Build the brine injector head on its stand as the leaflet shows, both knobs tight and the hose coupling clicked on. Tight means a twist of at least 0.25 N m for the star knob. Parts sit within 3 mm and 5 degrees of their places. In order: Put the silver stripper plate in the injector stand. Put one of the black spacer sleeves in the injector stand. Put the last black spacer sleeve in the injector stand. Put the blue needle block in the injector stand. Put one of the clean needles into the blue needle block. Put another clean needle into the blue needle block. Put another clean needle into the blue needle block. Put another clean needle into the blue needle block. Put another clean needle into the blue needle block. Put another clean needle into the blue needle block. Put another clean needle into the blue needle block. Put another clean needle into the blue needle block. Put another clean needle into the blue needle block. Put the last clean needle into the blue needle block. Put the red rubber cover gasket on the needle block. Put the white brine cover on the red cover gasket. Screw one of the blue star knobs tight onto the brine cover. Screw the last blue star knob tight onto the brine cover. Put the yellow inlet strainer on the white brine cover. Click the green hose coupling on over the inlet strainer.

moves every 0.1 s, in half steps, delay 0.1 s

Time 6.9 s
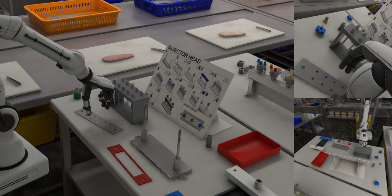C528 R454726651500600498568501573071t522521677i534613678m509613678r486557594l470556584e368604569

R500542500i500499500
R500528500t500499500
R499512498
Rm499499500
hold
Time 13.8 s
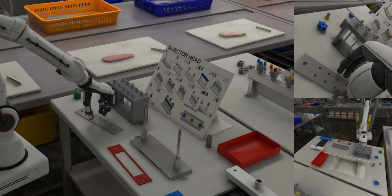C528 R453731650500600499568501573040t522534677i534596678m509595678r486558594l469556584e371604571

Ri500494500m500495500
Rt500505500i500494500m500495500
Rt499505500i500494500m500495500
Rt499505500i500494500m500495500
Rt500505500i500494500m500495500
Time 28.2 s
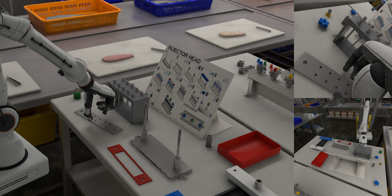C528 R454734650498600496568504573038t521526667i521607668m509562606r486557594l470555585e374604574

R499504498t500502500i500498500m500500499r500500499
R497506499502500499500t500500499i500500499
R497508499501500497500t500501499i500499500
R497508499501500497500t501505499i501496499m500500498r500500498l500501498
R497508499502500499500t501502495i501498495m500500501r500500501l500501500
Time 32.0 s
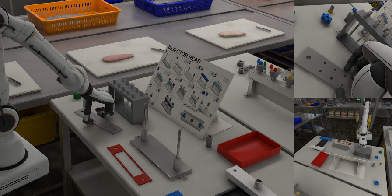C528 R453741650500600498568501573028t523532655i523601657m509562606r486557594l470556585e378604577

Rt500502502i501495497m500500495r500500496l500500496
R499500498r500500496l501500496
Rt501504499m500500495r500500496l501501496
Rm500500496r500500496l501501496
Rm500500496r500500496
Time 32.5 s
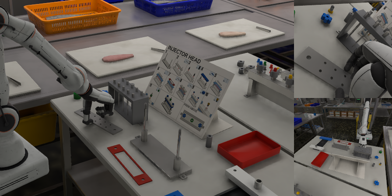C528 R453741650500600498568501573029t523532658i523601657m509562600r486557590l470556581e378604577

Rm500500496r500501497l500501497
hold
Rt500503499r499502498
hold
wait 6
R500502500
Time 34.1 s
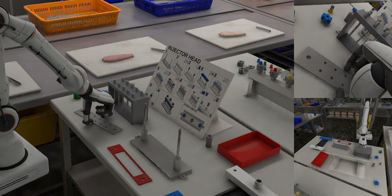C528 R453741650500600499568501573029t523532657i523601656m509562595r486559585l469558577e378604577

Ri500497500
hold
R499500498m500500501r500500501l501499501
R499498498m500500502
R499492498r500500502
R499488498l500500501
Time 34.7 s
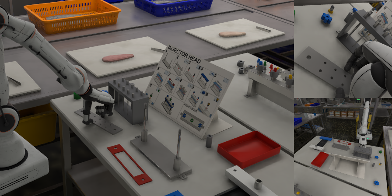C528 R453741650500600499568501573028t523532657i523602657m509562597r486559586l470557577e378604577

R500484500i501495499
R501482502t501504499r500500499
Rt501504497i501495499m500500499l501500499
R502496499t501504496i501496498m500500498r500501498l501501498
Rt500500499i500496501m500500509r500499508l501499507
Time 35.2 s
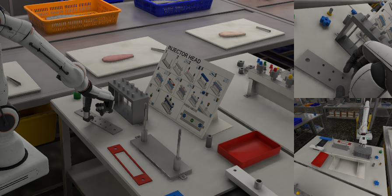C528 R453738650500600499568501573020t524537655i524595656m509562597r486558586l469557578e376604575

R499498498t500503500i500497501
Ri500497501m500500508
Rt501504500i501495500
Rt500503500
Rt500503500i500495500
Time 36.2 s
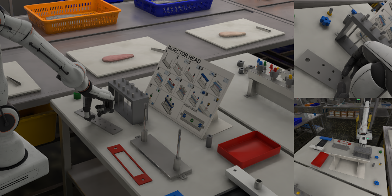C528 R453738650500600499568501573006t524545654i525583657m509562605r486557594l470556585e375604575

Rt500504500i501495500
Rt500504500i500495500
Rt500504500i500495500
Rt500504500i500496500
Rt500504500
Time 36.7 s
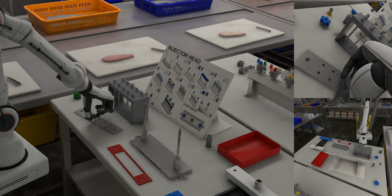C528 R453738650500600499568501573000t524552655i526576657m509562605r486557594l470556585e375604575

R500496500t500504500
R499490498t500505500
R499482498t500505500
R502476499499500503500t500501499i500497499
R502474499t501506496i502492495m500500497r500500497l500500497
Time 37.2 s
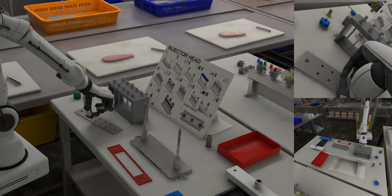C528 R453735650500600499568501573000t524557655i526575658m509562605r486557594l470556585e374604574

R501476497t502512493i503486492m500499495r500500496l500500496
R499482498498500501500t503516491i504484490r500500496l501500496
R500486500m500500495r500500496l501501496
R500492500498500501500i502485491m500500495r500500496l501501496
Rr500501496
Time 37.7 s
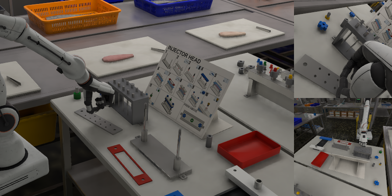C528 R453730650499600497568503573000t524558653i527573656m509561599r486557588l470557580e371604571

Rm500500496r500501496l500501497
Rm500500496r500501496l500501497
Rt502513494i502489494m500500496
Rt502511497i501494500m500499501l500500498
Rt502493514i498514517m499496521r499500500l500500499
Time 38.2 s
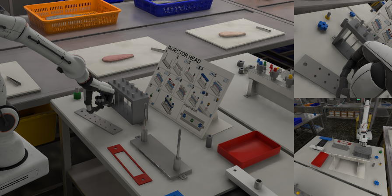C528 R453730650498600497568503573000t524558653i528573656m509561592r486558583l470558575e371604571

Rt498461524i499546524m498524566r500499503l501499502
Rt490436519i501560518m499571579r500500506l501497504
Rt494437508i504550505m499587558r500499505l501498508
Rt501464499i507532496m502556520l500499506
Rt505486498m501524501r500500503l500500505
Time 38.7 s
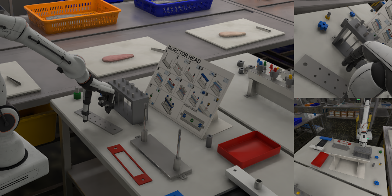C528 R453730650498600497568504573120t518493677i529636680m507632678r486557588l470555581e371604571

Rt503495499i504509498m501511500r500500503
Rt500497499r500500503l500500502
Rm500505500r500500503
Rr500500503e497508497
R500498500e491516493
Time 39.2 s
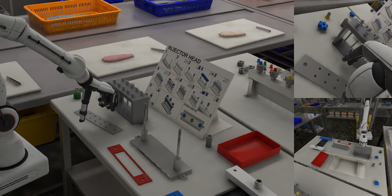C528 R453730650498600497568503573136t522485675i534647678m509649678r486557592l469555584e371604571

Re488524490
R499496498e485528489
Re482534487
Re482538487
Re482540487
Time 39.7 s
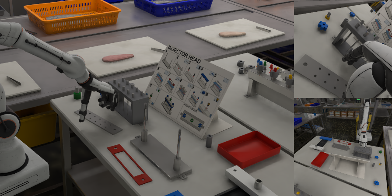C528 R453730650498600497568503573136t521485675i534647678m509649678r486557594l469555585e367611568

Re484542487
Re485542489
Re488542490
R502500499e488542490
Re488542492
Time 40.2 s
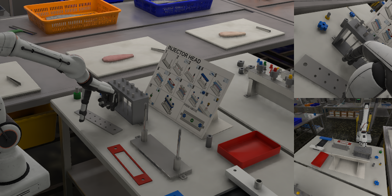C528 R453730650499600497568503573136t521485675i534647678m509649678r486557594l469555585e363622565

Re488542492
Re491536493
R500500500e494526496
Re497518499
hold
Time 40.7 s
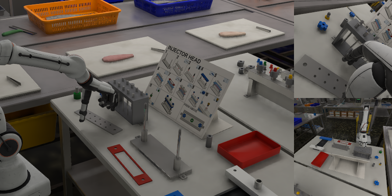C528 R453730650498600497568503573136t521485675i534647678m509649678r486557594l469555585e360632562

hold
hold
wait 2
R498500501
B500498500
R497500503 B499497500
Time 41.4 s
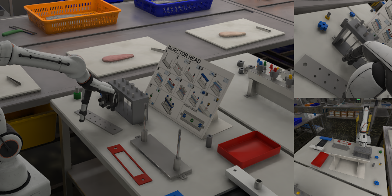C528 R453730650498600497568503573136t521485675i534647678m509649678r486557594l469555585e360633562

R496500506 B499495500
R493498509 B499494500
R492500512 B499493500
R490500514 B498492500
R490500514 B498491500
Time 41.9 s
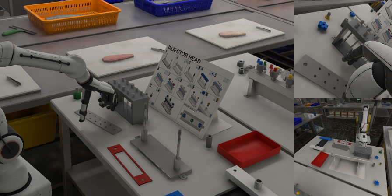C528 R453730650498600497568503573136t521485675i534647678m509649678r486557594l469555585e362633559

R490498514 B498490500
R489500517 B498489500
R486500520 B498489500
R485500523 B498488500
R485498523 B498486500
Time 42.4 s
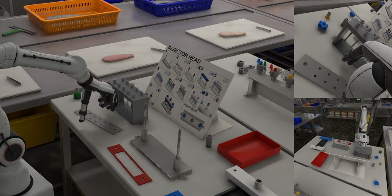C528 R453730650498600497568504573136t521485675i534647678m509649678r486557594l469555585e367633554

R485498523 B497485500
R483500523 B497485500
R482500526 B497485500
R482500526 B497484500
R482498526 B497484500
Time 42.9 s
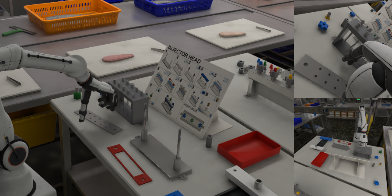C528 R453730650499600496568504573136t521485675i534647678m509649678r486557594l469555585e374632548

R482498526 B497484499
R483500528 B497484499
R481500529 B497483500
R482500526 B497483500
R482498526 B497484500
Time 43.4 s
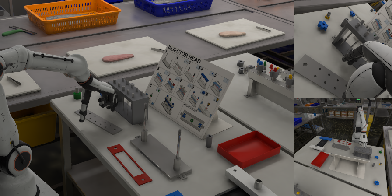C528 R453730651499600496568504573136t521485675i534647678m509649678r486557594l469555585e382632543

R482498526 B497484500
R482500526 B497484500
R483500523 B497484500
R483500523 B498485500
R485498523 B498486500
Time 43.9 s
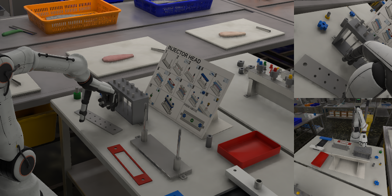C528 R453730650499600496568504573136t521485675i534647678m509649678r486557594l469555585e390631538

R485498523 B497487500
R486498520 B497488500
R486500518 B498488500
R487500518 B498489500
R490500514 B498490500
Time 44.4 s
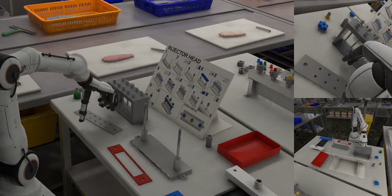C528 R453730650499600496568504573136t521485675i534647678m509649678r486557594l469555585e396631535

R490498514 B499491500
R492498512 B499492500
R495500508 B499494500
R494500507 B499495500
R496498506 B499496500
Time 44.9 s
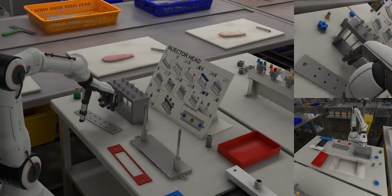C528 R453730650498600497568504573136t521485675i534647678m509649678r486557594l469555585e400631534

R497498503 B499497500
R499498503
hold
hold
hold
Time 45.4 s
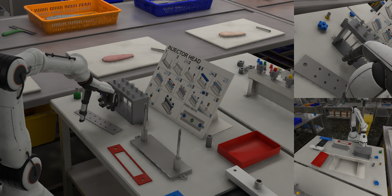C528 R453730650498600497568503573136t521485675i534647678m509649678r486557594l469555585e401631533

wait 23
R499502498t500507501i500498500m500498499
R499504498t500510501i500493500m500493499
R501510497t500515501i500490500m500488500
R502512495t500513501m500487501
R502510495t500512500i500492499m500487500
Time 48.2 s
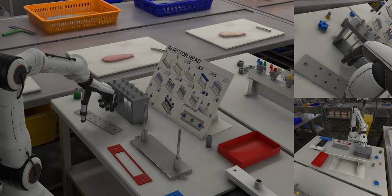C528 R453731650498600497568503573124t522495677i533638679m509642677r486557594l469555585e401631534

R501506497t500512500i500489500m500488500
Rt500512500i500489500m500488500
Rt500512500i500488500m500488500
Rt500510500i500489500m500488500
Rt500508500i500488500m501489500
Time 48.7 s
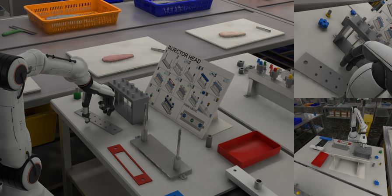C528 R453733650498600497568503573086t522514677i533623678m508622678r486557594l469555585e401631534

Rt500504500i500497500m500497500r500500499l501500499
Rt500498500i500499500m500499500r499500500l501500500
Rt500499500i500499500m500499500
R500498496t500509499i500493499m500493499r500500498l500500498
Rt500502500i500498500m500498500r501500500l500500501
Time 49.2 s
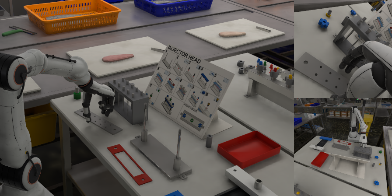C528 R453733650498600497568503573073t522520677i533614678m509613678r485557594l470555584e401631534

Rt500505500i500497500m500497500l500501500
Rt500496500i500502500m500502500r500500501l500500501
Rt500498500
Rm500502500
R500502500
R500504500
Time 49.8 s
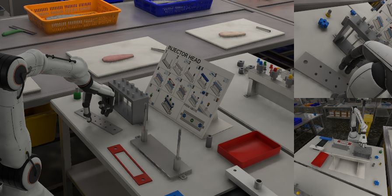C528 R453733650498600497568503573067t522523677i533611678m509611677r486557593l470555584e401631534

R500508500
R499508498
R499510498
R499506498
R501504497
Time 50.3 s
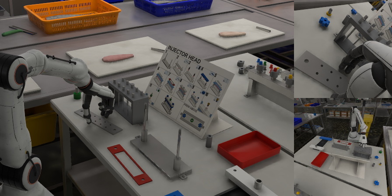C528 R453735650498600497568504573067t522523677i533611678m509611678r486557593l470555584e401631535

R502502499
hold
hold
hold
R496500495i501500501
R495500491
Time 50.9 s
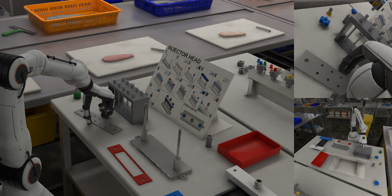C528 R453736650498600497568503573067t522523677i533611678m509611678r486557593l470555584e402631535

R491500486
R488500485
R487500483
R487500482i499497500
R487500482
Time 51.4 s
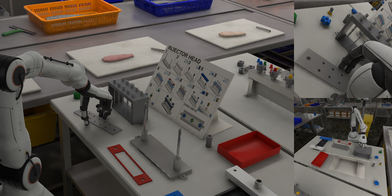C528 R451736647499600497568503573069t521522677i534612679m509612678r486557593l470555584e400631531

R485500482i499497499m500498500
R485500482
R485500482
R485500482
R485502482
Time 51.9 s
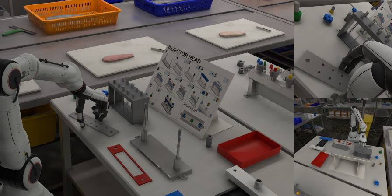C528 R447736643499600497568503573067t521522677i533610678m509612678r486557593l470555584e399631526

R485500482
R485500484
R485500482
R487500482
R487500483i501499500m500498500
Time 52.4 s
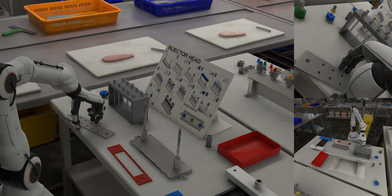C528 R443736638499600497568503573067t521522677i533610678m509612678r486557593l470555584e397632520

R485500484
R485500484
R485500484
R489500487i500500501
R493500492i499500501
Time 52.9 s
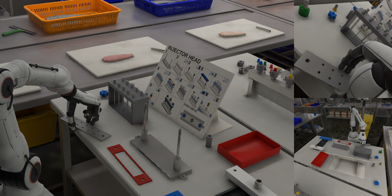C528 R439736634499600497568503573067t521522677i534610678m509611678r486557593l470555584e396633515

hold
R499502498m501497500
hold
Ri500499499
Rm500497500
R499502498500498500500
R502504499502498499500
R504504500505496496500
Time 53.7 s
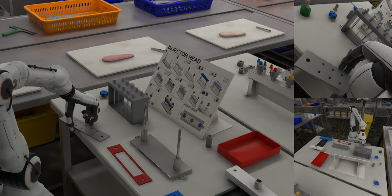C528 R438735633499600497568502574068t521522677i534611678m510611678r486557593l470555584e396634514

R507504502507494495500
R507506502507494495500m499499500
R504506500508494493500m499500500
R501506497508496493500m499502500
R499508498509500495500m500503500
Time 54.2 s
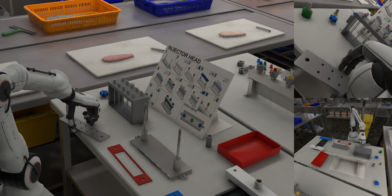C528 R440737634504600503564495577066t521522677i534610678m509608678r486557593l470555584e395634511

R499508498507500495500m500503500
R499506498i500501500m500504501
Rm500504501
Rm501504501
Ri500501501
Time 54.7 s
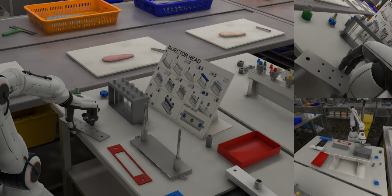C528 R440738634508599508563488577067t521522677i534611678m509610677r486557593l470555584e395635509

hold
Rm500503502
Rm500502501
hold
R500506500m500501501
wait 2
R502502499
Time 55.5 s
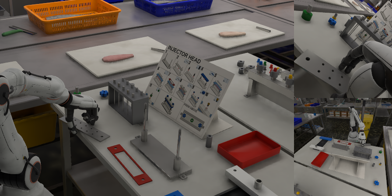C528 R440738634509599509563488577068t521522677i533611679m509612678r486557593l470555584e395635509

R502498499i501501499
R500496500i500500499m499500500
hold
R500498500500500500500
Rm500499499
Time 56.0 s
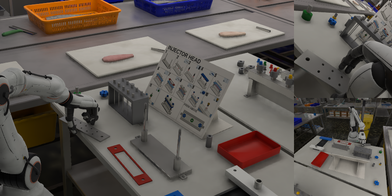C528 R440737634508599508563489577068t521522677i534611678m508612678r486557593l470555584e395635509

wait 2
R502498499
Re497516493
Re497530486
Re496538484
Re497538486
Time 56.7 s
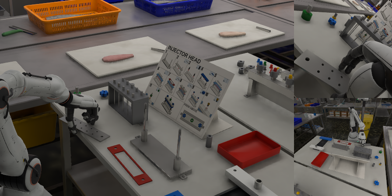C528 R440737634508599508563489577068t521522677i534611678m509611677r486557593l470555584e395638507

Re498536488
Re498532490
R500500500e498524494
hold
hold
